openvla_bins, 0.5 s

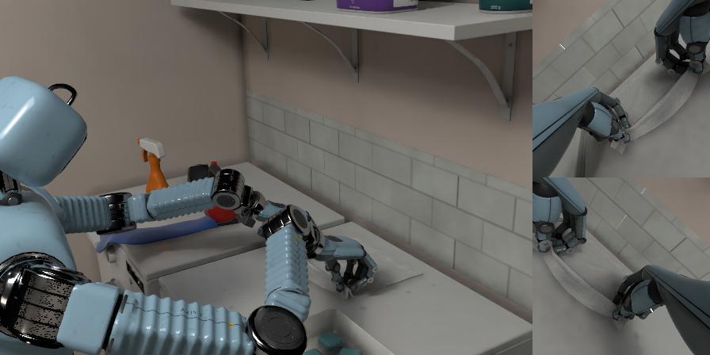R 166 223 1314, 6 94 34, 80 -24 54, 1, tips 16 77 127, 25 94 127, 7 96 127, -11 91 123, -28 93 106. L 82 176 1463, 6 94 34, -94 17 -30, 1, tips 16 -77 127, 25 -94 128, 6 -95 127, -11 -90 122, -28 -93 106. Camera 695, -6 -94 -34

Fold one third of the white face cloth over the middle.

110 130 119 128 128 128 0 128 128 128 128 128 128 128 128 128 128 128 128 128 128 128 111 130 117 128 128 128 0 128 128 128 128 128 128 128 128 128 128 128 128 128 128 128
